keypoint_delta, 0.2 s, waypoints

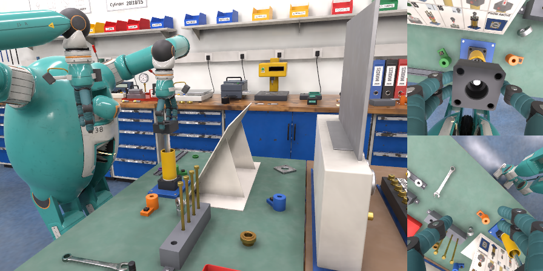R -298 151 713, 0 100 0, -43 0 90, 65, tips 0 -42 145, 12 40 147, -12 41 147. L -133 213 953, -3 100 2, -25 1 -97, 60, tips 0 41 145, 12 -35 147, -12 -37 146. Base. Camera 457, -1 26 96, 100 4 0

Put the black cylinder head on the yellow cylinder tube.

R500500500501500496498500504t500500500i500500500m500500500 L500504500504499514496499485t500465490i500527492m500527492 B500500500
